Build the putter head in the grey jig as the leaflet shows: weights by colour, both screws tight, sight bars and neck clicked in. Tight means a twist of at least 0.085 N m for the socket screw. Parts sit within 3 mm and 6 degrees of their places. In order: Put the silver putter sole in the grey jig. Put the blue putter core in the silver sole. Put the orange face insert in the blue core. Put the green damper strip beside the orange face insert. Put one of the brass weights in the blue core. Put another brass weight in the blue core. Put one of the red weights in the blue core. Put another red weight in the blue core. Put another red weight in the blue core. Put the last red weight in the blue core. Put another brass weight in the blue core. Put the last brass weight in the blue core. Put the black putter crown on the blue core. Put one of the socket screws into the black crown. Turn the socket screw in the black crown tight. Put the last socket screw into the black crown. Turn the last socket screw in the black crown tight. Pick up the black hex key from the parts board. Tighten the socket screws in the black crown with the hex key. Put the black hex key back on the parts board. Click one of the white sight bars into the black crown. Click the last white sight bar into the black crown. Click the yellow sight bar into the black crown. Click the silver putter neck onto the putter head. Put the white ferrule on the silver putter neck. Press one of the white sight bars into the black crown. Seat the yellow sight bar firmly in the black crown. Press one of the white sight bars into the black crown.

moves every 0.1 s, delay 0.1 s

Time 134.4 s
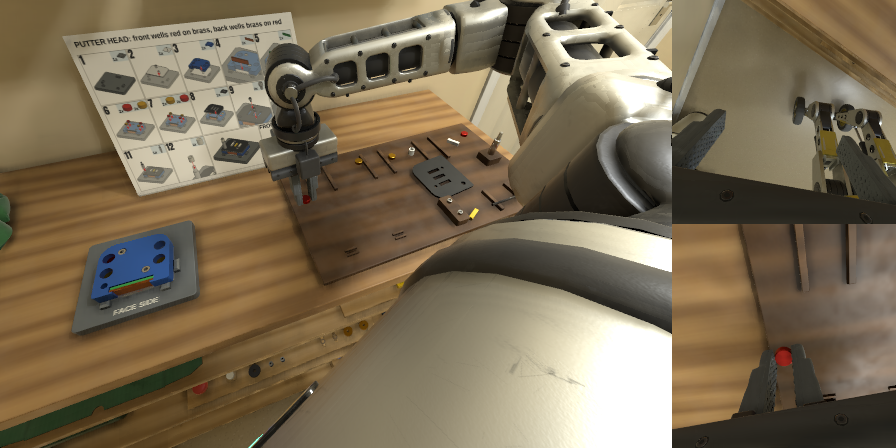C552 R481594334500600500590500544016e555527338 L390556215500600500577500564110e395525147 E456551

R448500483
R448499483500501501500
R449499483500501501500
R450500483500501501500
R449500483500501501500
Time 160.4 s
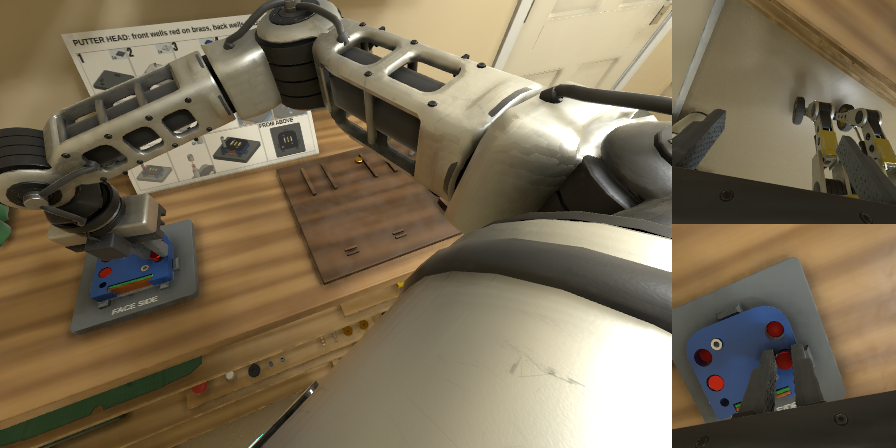C552 R423598308496598521598500521016e490530324 L390556215500600500577500564110e395525148 E456551

hold
R500501500
hold
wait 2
R500500500500500500515
R500500500500500500508
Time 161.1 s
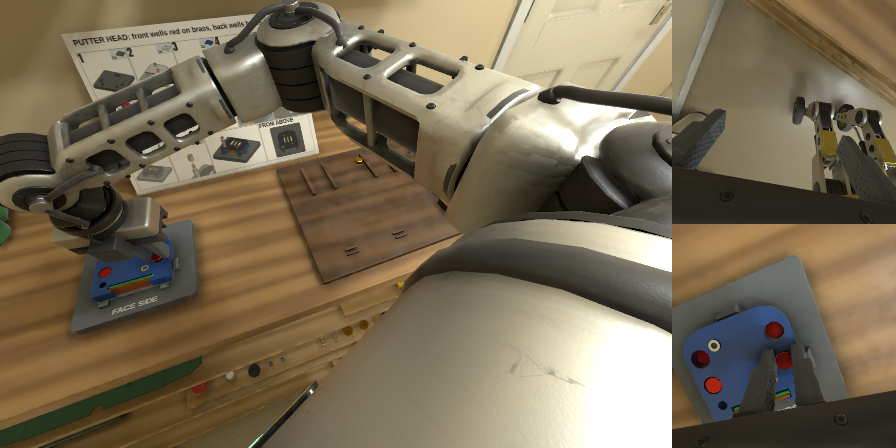C552 R423599308495598521598500521028e490530324 L390556215500600500577500564110e395525148 E456551

hold
hold
R500497500
R500492500
R506489503500496500500
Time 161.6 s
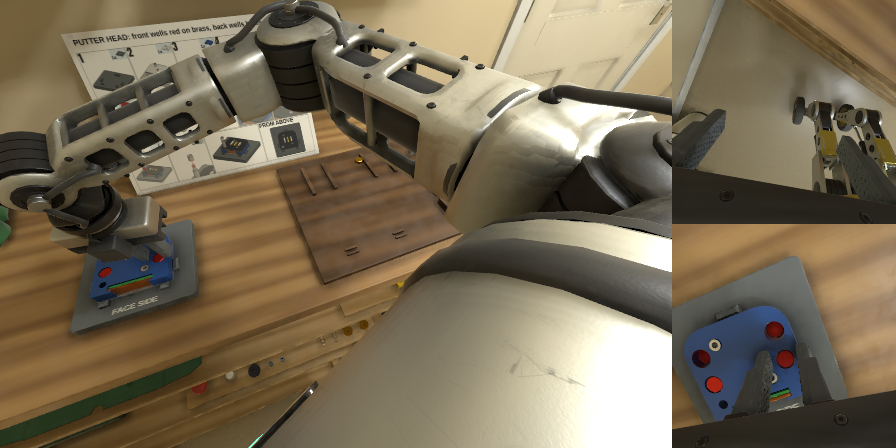C552 R423598308496598521598500521024e490529324 L390556215500600500577500564110e395525148 E456551

R515490510499491499500
R525493518499487498500
R533497524499484498500
R538499528499482498500e543494522
R540500529499482498500e545494519
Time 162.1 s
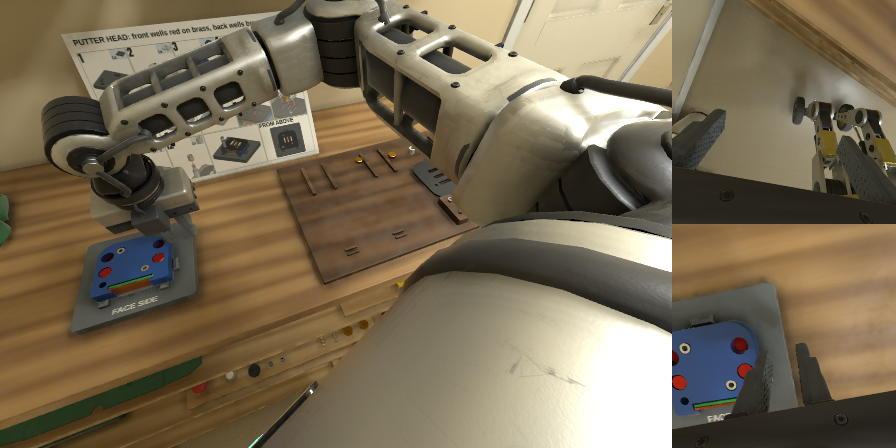C552 R437595318493598518589498545024e506526334 L390556215500600500577500564110e395525148 E456551

R540500528498482497504
R541500527498482497500
R541500528499482498500
R541501529499482497500
R541501529499482497500
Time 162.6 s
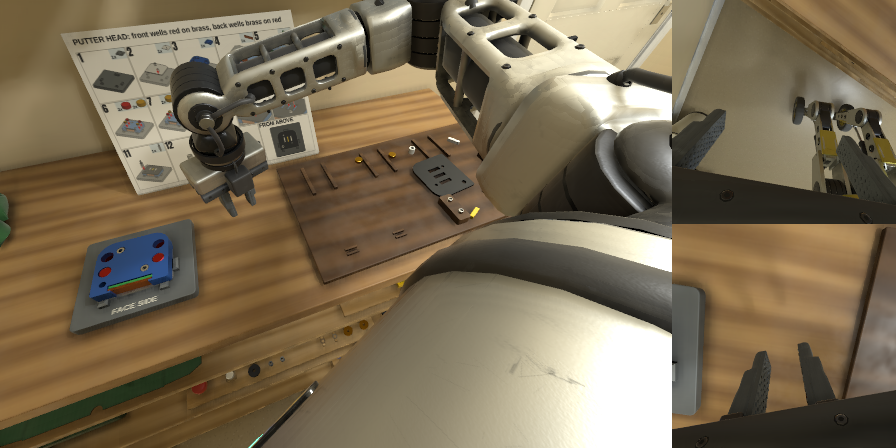C552 R457594332492599514571496570028e528525340 L390555215500600500577500564110e395525148 E456551

R541501528499482497500
R541500529499482497503
R541500529499482498500e542498493
R541500529499482498496
R541500528499482497500
